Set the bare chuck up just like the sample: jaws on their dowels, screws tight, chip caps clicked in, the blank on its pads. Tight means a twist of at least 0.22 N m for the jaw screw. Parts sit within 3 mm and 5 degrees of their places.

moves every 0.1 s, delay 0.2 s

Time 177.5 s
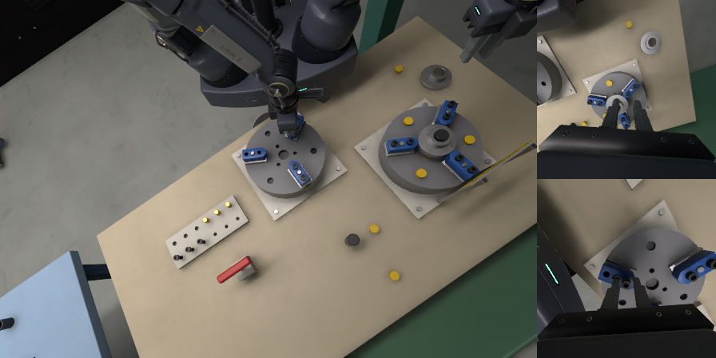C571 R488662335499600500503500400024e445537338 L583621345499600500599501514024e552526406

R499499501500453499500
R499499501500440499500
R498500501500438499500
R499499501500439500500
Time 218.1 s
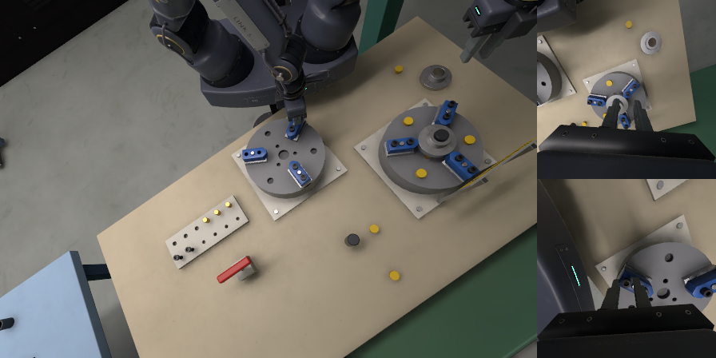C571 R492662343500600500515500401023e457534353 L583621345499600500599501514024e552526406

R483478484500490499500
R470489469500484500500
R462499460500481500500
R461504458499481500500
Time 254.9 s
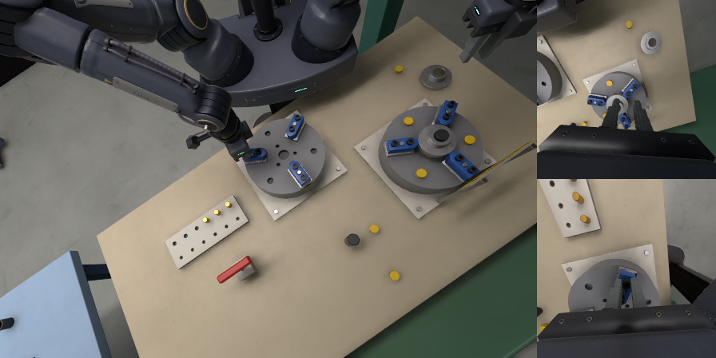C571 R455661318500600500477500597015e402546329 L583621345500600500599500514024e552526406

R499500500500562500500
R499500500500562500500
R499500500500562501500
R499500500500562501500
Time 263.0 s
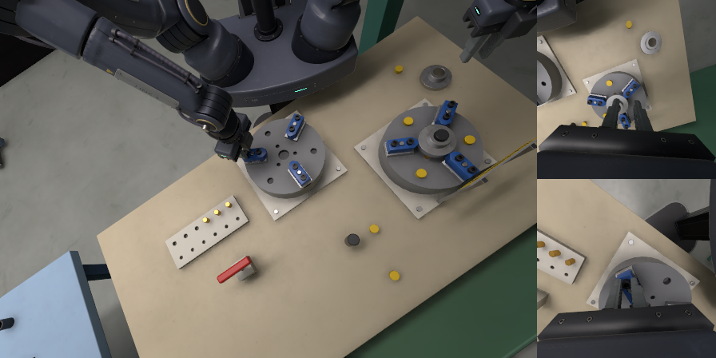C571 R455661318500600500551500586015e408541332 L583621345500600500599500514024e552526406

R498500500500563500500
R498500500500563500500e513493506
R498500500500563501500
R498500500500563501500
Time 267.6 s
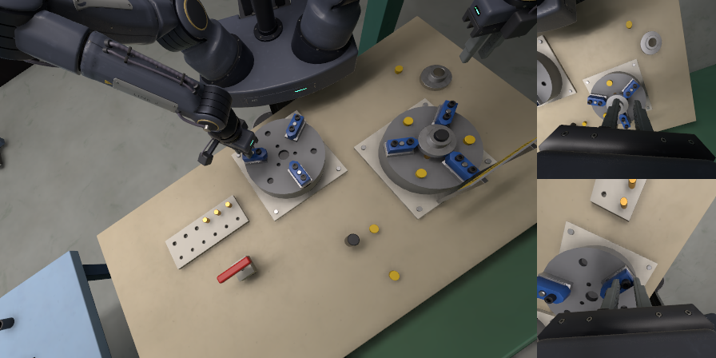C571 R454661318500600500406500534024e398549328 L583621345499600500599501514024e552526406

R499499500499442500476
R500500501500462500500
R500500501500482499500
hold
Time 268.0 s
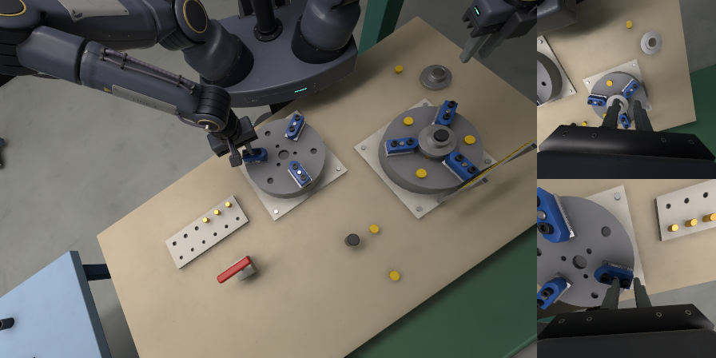C571 R454661318500600500417500444024e393555325 L583621345499600500599501514024e552526406

R499499501500499500500
hold
hold
hold
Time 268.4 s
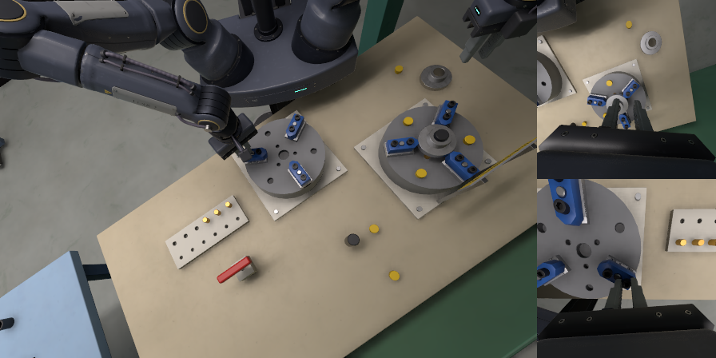C571 R455661318501600500422501437015e392555325 L583621345499600500599501514024e552526406

hold
R498499500500526501500
R498499500500550501500e507492503
R498500500500563501500
R498500500500563501500
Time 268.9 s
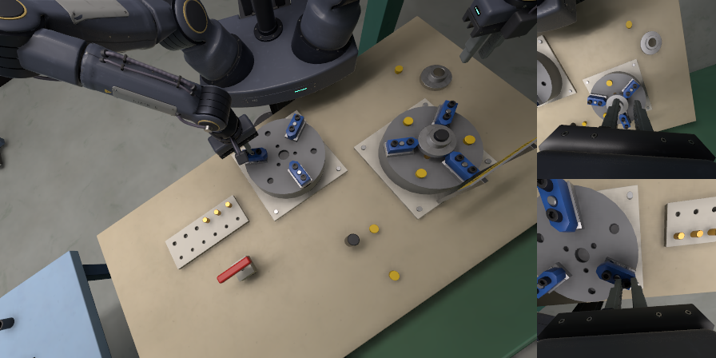C571 R455661318500600500406501466015e394553326 L583621345500600500599501514024e552526406

R498500500500563501500
R498500500500563501500
R498500500500565501500
R498500500500564501500e512490505
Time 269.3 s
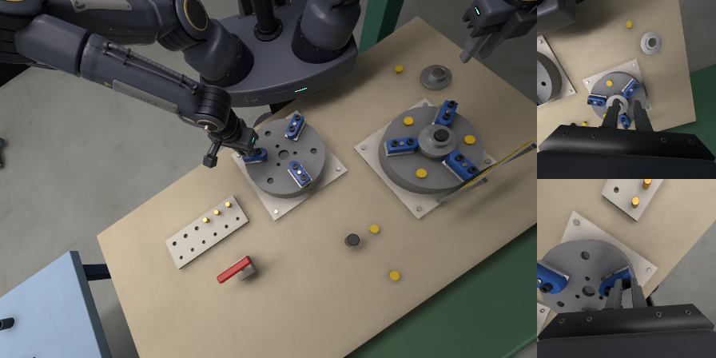C571 R455661318501600500414501552015e399548328 L583621345500600500599501514024e552526406

R498500500500563501500
R498500500501563501500
R498500500501564501500
R498500500500564501500
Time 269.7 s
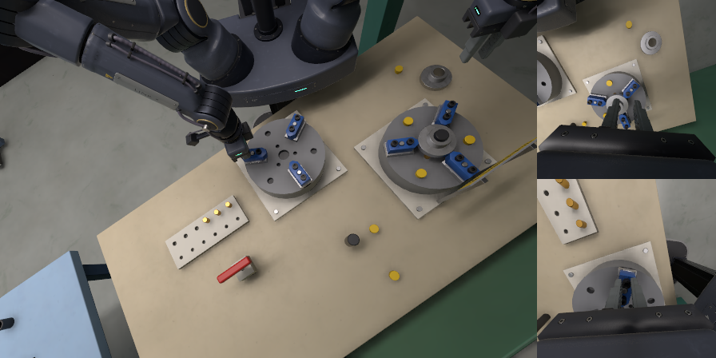C571 R455661318500600500487500599015e404544330 L583621345500600500599501514024e552526406

R498500500500563501500
R498500500500564501500e513492506
R498500500500564501500
R498500500500563501500
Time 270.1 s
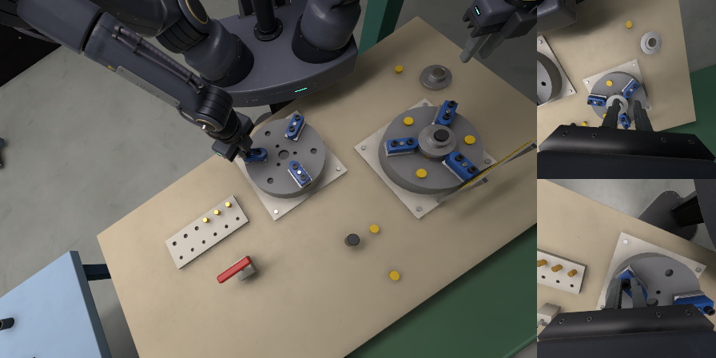C571 R455662318500600500569500572015e410540333 L583621345499600500599501514024e552526406

R498500500500564501500
R498500500500564501500
R498500500500564501500
R498500500500564501500
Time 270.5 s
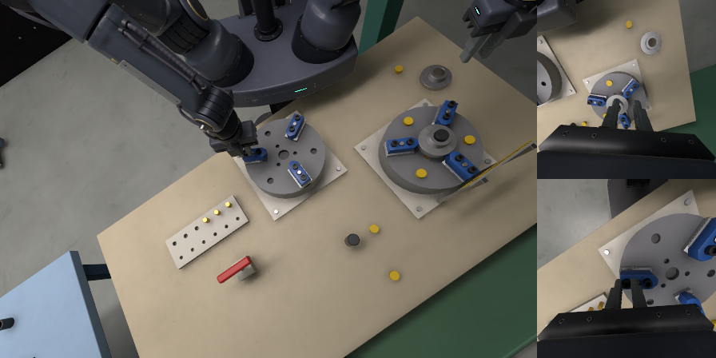C571 R455662318500600501600500492015e417537336 L583621345500600500599501514024e552526406

R498500500500564501500e517494508
R498500500500563501500
R498500500499564501500
R498500500499563501500
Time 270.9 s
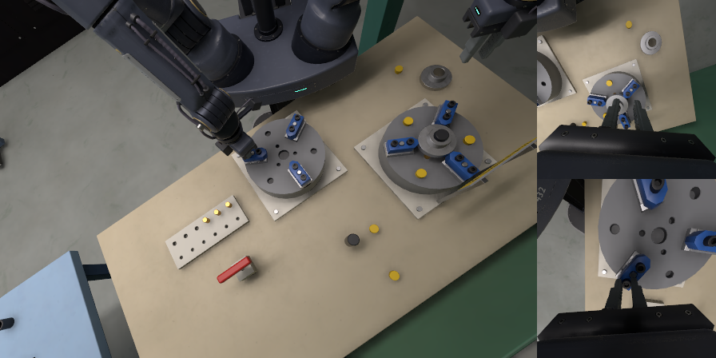C571 R455662318500600501555501417015e424534339 L583621345499600500599501514024e552526406

R498500500500564501500
R498500500500559500510e517497507
R498500500500540500509
R498500499500519501500
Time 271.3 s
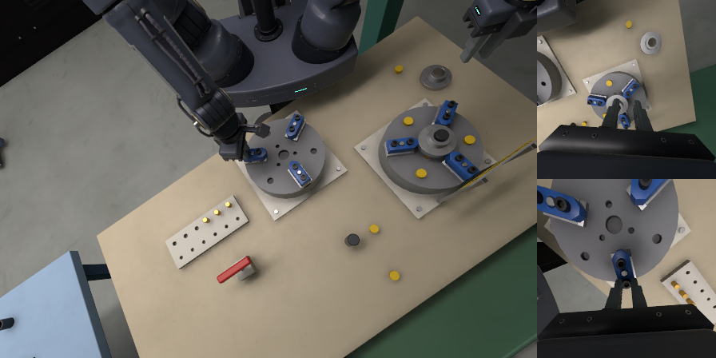C571 R455662318500600501472501404015e432532343 L583621345499600500599501514024e552526406

R498499499499506501500
hold
hold
hold
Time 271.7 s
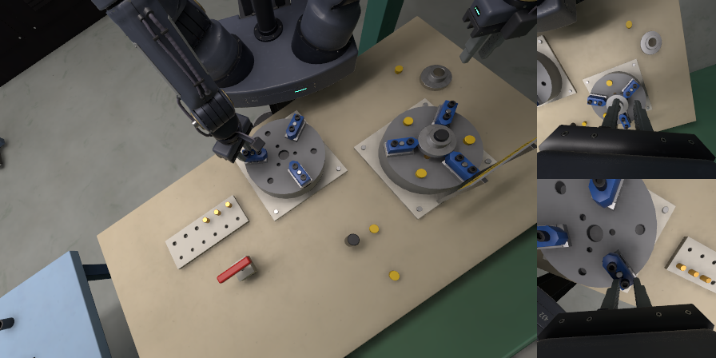C571 R454662318500600500456500410024e434532343 L583621345499600500599501514024e552526406

R499500501
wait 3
R500487500500498500500
R500476496500495500522
R499476481500489499500
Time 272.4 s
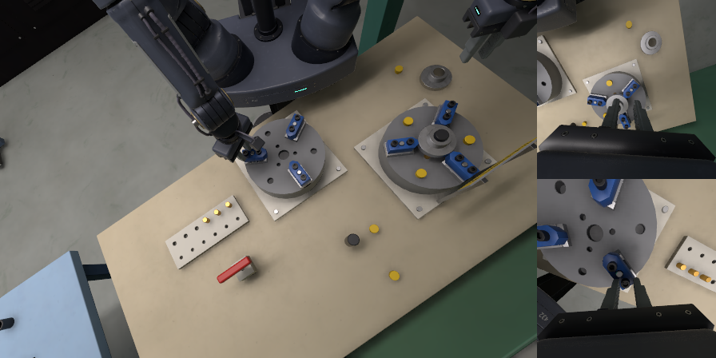C571 R454660318500600500457500410024e433531345 L583621345499600500599501514024e552526406

R497485464500484499500
R496493451500481500500
R496499449500481500500
R496500448500480500500
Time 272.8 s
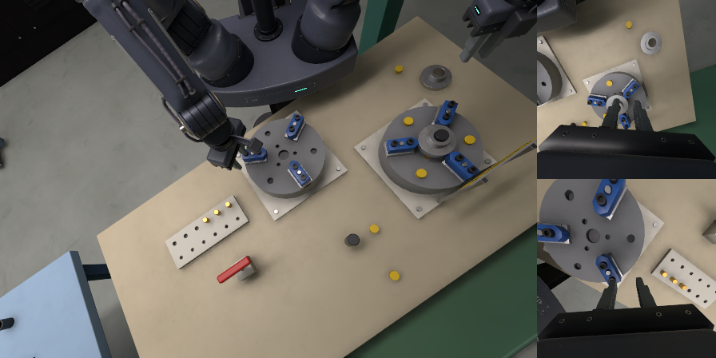C571 R454653305500600500476500403046e426532343 L583621345499600500599501514024e552526406

R496500449500481500500
R496500449499481500500
R497501449499481499500
R496501448499480499500
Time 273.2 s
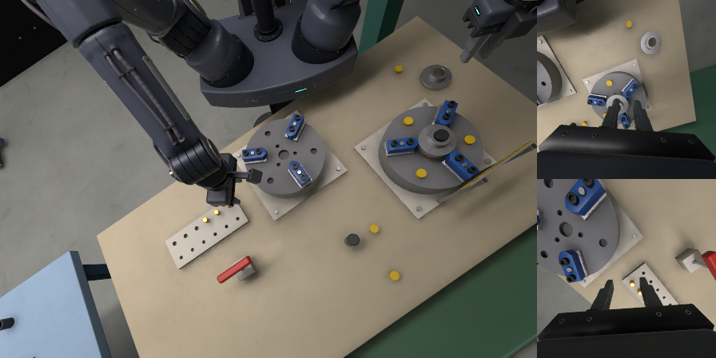C571 R452653283500600501503501400046e425539331 L583621345500600500599501514024e552526406

R496500449499480500500
R496500449499481500500
R497500449499481500500
R497500452499482499500
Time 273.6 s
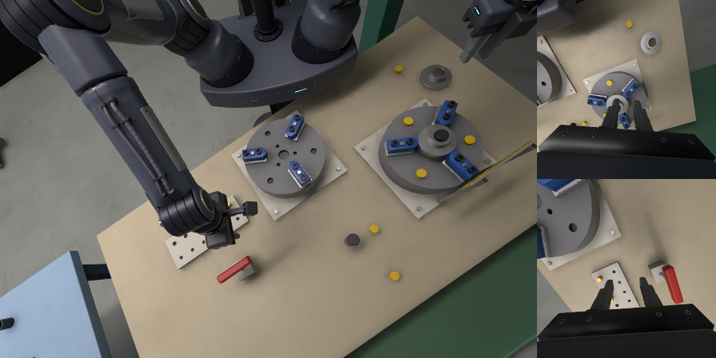C571 R451653261500600500532500405046e425550320 L583621345500600500599501514024e551526407

R497500457499484499500
R497500468499488500500
R498500478499492500500
R499499489499496500500
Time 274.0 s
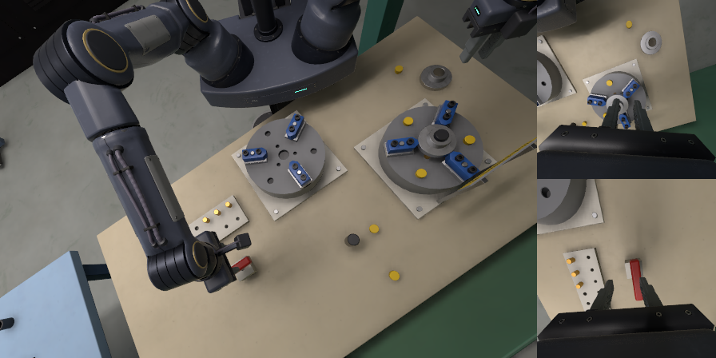C571 R450654243500600501553500415046e426563311 L583621345500600500599500514024e551526407

hold
hold
hold
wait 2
R500499500
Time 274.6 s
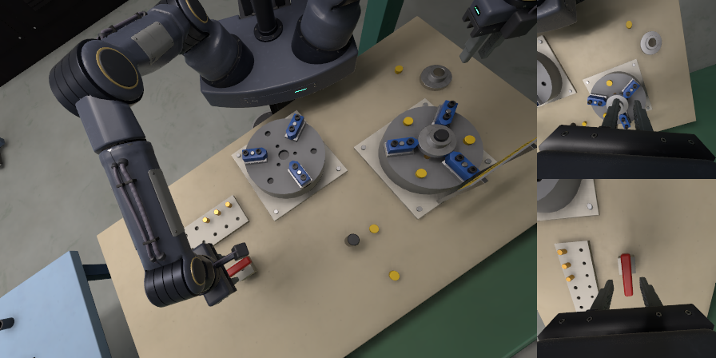C571 R449654240500600500555500417046e426565309 L583621345499600500599501514024e551526407

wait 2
R500499501
hold
R500501501
R500510501
R499519501
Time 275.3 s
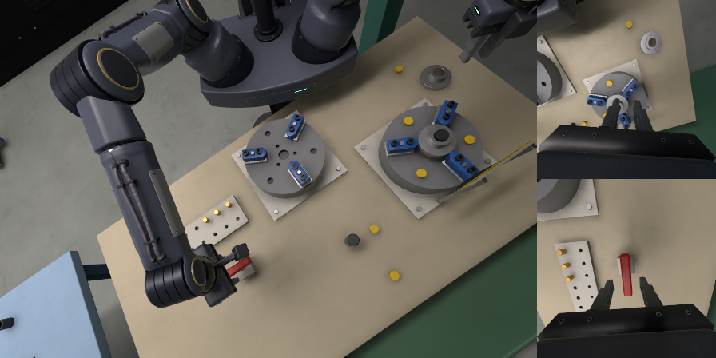C571 R450654240500600500555500417046e426566309 L583621345499600500599501514024e551526407

R499524501
R499524501
R499519501
R499512501
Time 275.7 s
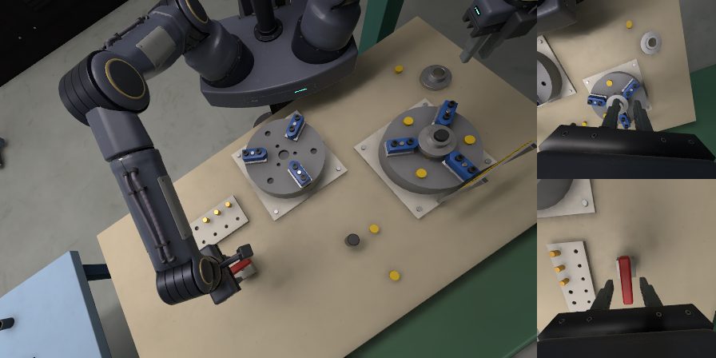C571 R450663240500600500556500417046e427570307 L583621345500600500599501514024e551526407

hold
R500501501
hold
hold
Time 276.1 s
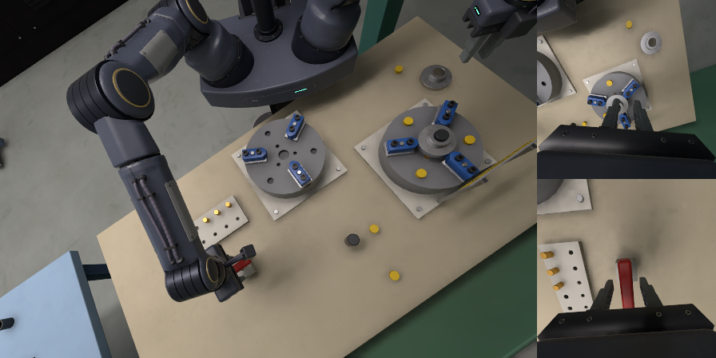C571 R450666240500600500555500417046e427572306 L583621345500600500599501514024e551526407

R500499501500500500460
R499499501500500500460
R499499501500500500460
hold
R500499501500500500460
R500499501500500500472
hold
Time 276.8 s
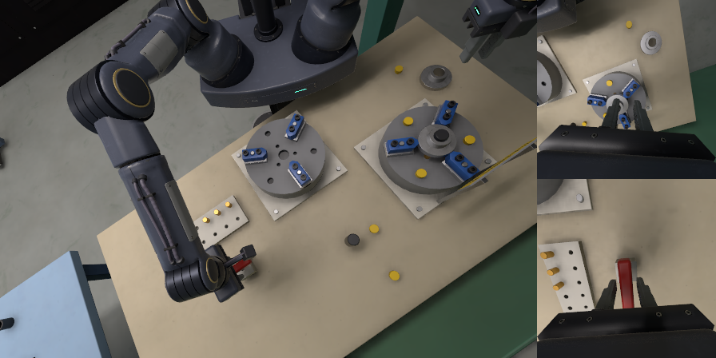C571 R450666240500600500555500417021e427572306 L583621345500600500599501514024e551526407

hold
R499497501
R499488501
R500476501500498500500
R500465501500493500500e495486507
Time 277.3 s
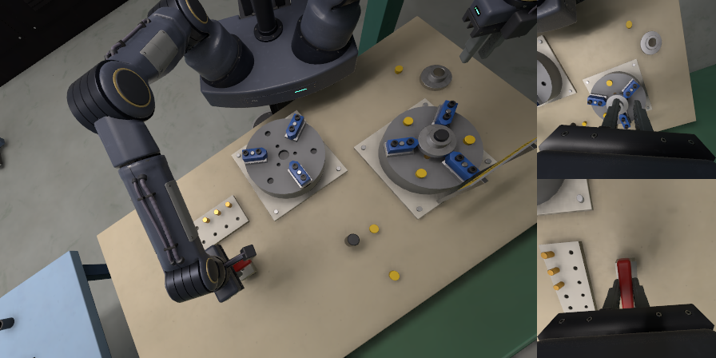C571 R450665240500600500555500417019e427571306 L583621345499600500599501514024e551526407

R501462503500485500500e493485508
R507466511499471500500e493481510
R514475520499458500500
R519483526500453500500
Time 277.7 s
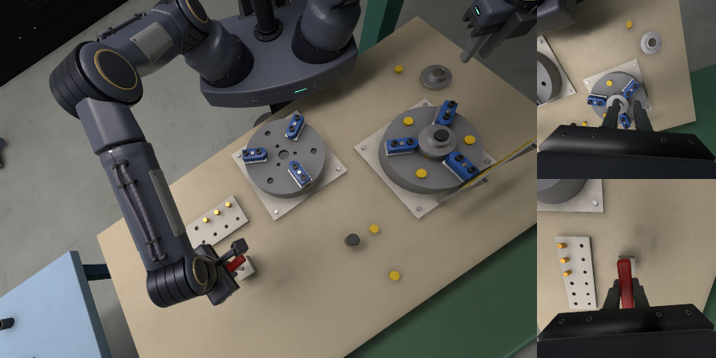C571 R451651241500600499573500432019e425564310 L583621345500600500599501514024e551526407

R521487528500451500500
R522489530500451500500
R521490529500452500500
R521489529500452500500
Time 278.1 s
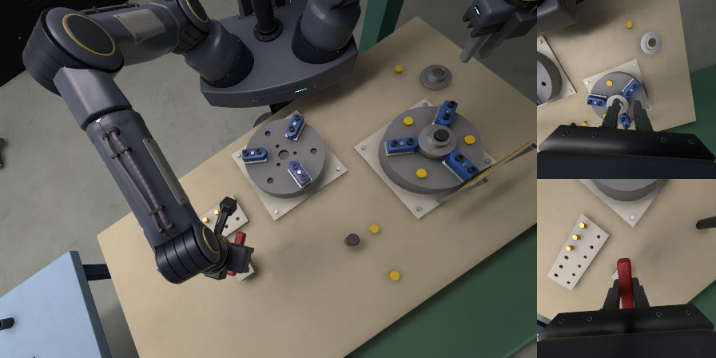C571 R460645252500600499600500494019e423556315 L583621345499600500599501514024e552526407

R521489529500452500500
R521489529500452500500e493494506
R521490529500452500500
R521490530500452500500
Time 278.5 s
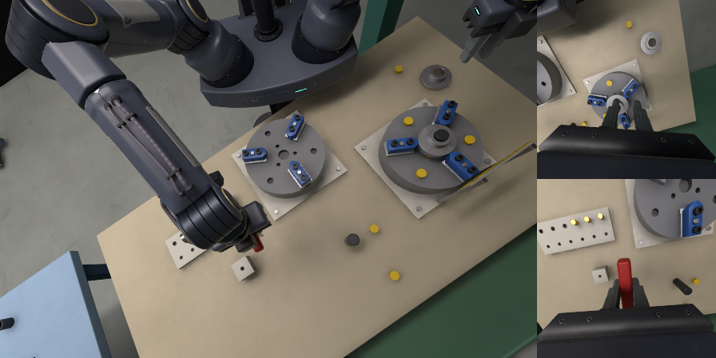C571 R468641263500600499585500553019e421552318 L583621345499600500599501514024e552526406

R521489530500452499500
R521489530500451499500
R521489529500451500500
R521490529500452500500
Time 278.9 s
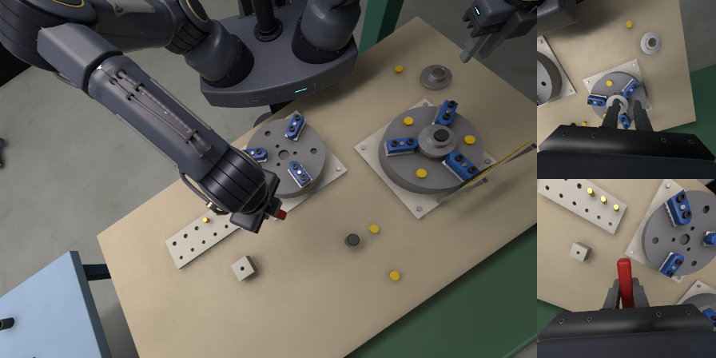C571 R478637276501600499522500598019e419550321 L583621345499600500599501514024e552526407

R521490530500451500500
R521490530500451500500e501502498
R520490529500452500500e502504496
R520493528500452499500
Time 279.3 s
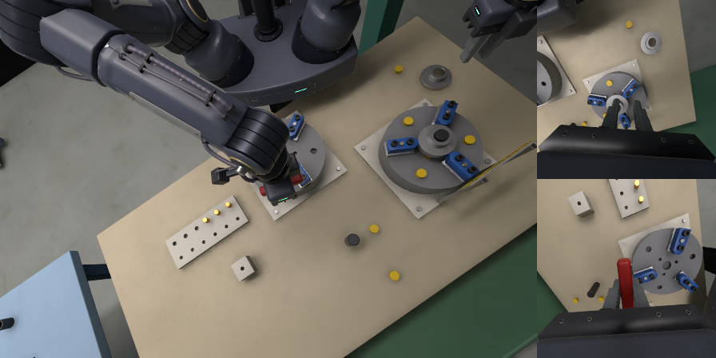C571 R487633288500600500454500589019e420549321 L583621345499600500599501514024e552526406

R519498526500455499500
R512506518500464500500
R505512509500476500500
R500509502500488499500
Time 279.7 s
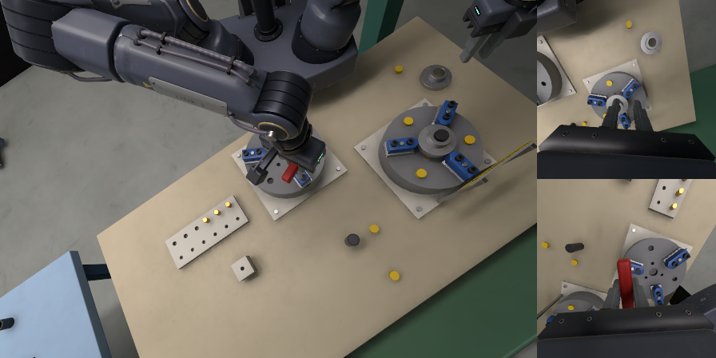C571 R495632298500600500410500544019e422551319 L583621345499600500599501514024e552526406

R499504501
hold
hold
hold
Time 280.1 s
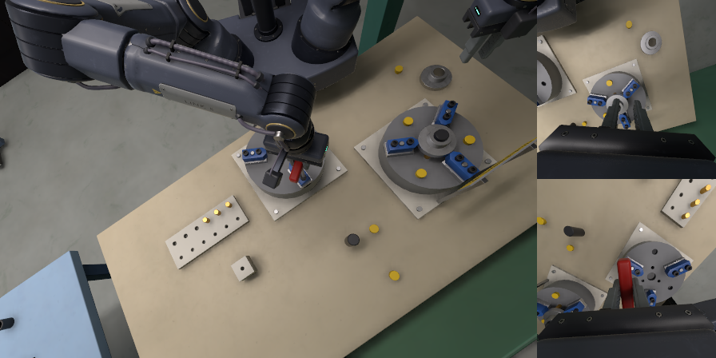C571 R495635298500600500406500534019e422553318 L583621345499600500599501514024e552526406

R499502500
R498505500
R498508500
R498508500500502500500
R499507501500511500500
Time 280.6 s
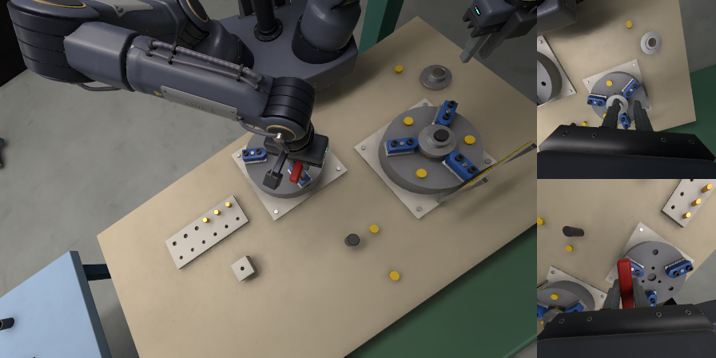C571 R495637298500600500406500534019e422554317 L583621345499600500599501514024e552526406

R499506501500521500500
R499505501500527501500
R499504501500527501500
R499503501500527500500
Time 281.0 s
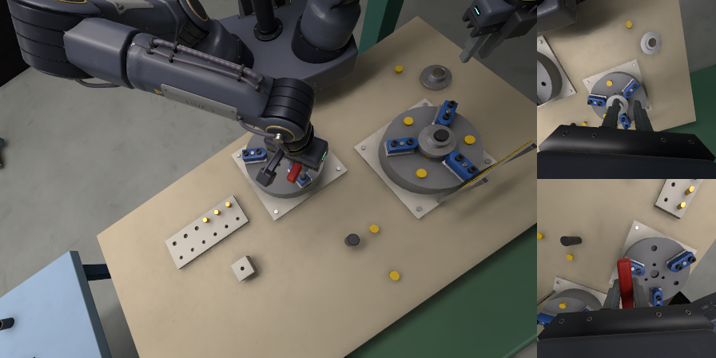C571 R495637298500600500417500556019e424552318 L583621345499600500599501514024e552526406

R498503502500528500500
R499503502500528500500
R499503502500527500500
R499503502501528500500
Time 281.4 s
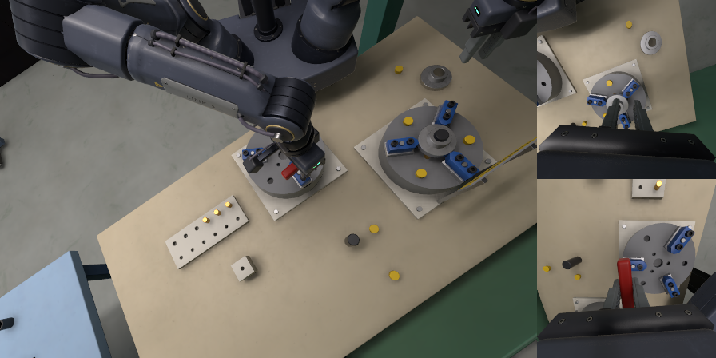C571 R495637298500600500444501583019e425549321 L583621345499600500599501514024e552526406

R499503502501528500500
R499503502501527500500
R499503502500527500500
R499503502500528500500
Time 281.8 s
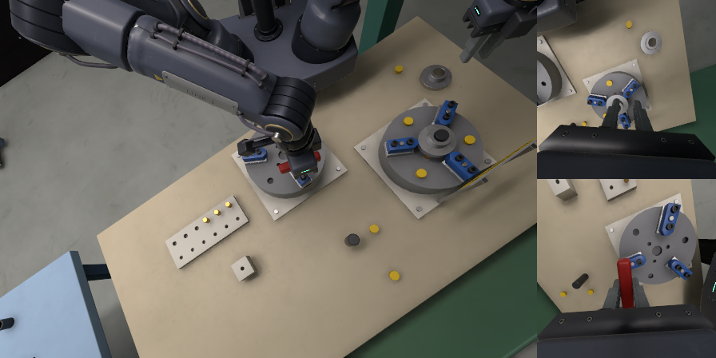C571 R495637298500600500480500598019e427547323 L583621345499600500599501514024e552526406

R500503501501528500500
R500503501501527500500
R500503502501528500500
R499503502500528500500
